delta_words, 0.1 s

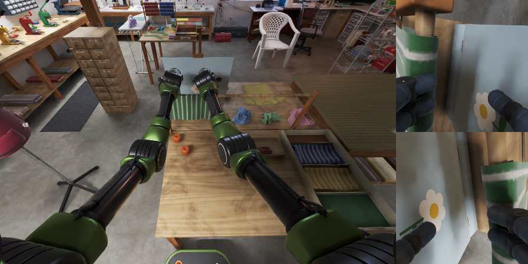R 38 509 804, 3 84 55, -4 55 -84, 49, tips 0 -34 146, 12 32 146, -12 32 147. L -122 510 802, -3 84 54, -5 -54 84, 49, tips 0 34 146, 12 -32 147, -12 -32 146. Base. Head 0 48. Camera 881, 0 75 67, 100 0 0

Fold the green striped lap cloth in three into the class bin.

R down 2 near 8 open 1t500500500i500501500m500501500 L down 3 near 7 tipaway 0 open 1t500500500i500499500m500499500 B500500500 E499500
